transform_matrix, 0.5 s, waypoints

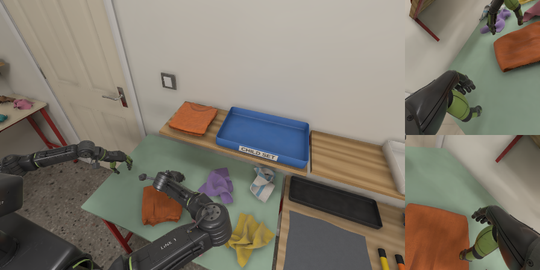R 510 -133 81, -1 -1 -100, 99 16 -1, 84, tips 14 -3 124, 21 97 126, 4 96 125, -12 97 122, -27 97 106. L 501 159 89, -1 -5 -100, -79 62 -3, 42, tips 15 -18 124, 21 -76 126, 4 -75 126, -13 -76 122, -28 -78 109. Base. Camera 54 -475 923, 69 28 -67, 38 -93 0
right matrix: -0.162 0.987 -0.012 0.510 0.987 0.162 -0.008 -0.133 -0.006 -0.013 -1.000 0.081; gripper: 0.084; thumb: 0.014 -0.003 0.124; index: 0.021 0.097 0.126; middle: 0.004 0.096 0.125; ring: -0.012 0.097 0.122; little: -0.027 0.097 0.106
left matrix: -0.616 -0.787 -0.007 0.501 -0.786 0.616 -0.054 0.159 0.047 -0.028 -0.999 0.089; gripper: 0.042; thumb: 0.015 -0.018 0.124; index: 0.021 -0.076 0.126; middle: 0.004 -0.075 0.126; ring: -0.013 -0.076 0.122; little: -0.028 -0.078 0.109
base: 0.000 0.000 0.000

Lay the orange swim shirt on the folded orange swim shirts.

right matrix: -0.680 0.729 -0.083 0.534 0.732 0.682 -0.009 -0.122 0.050 -0.067 -0.996 0.074; thumb: 0.015 -0.002 0.124; index: 0.021 0.096 0.126
left matrix: -0.205 -0.976 -0.073 0.490 -0.974 0.211 -0.086 0.064 0.099 0.054 -0.994 0.078; thumb: 0.015 -0.019 0.124
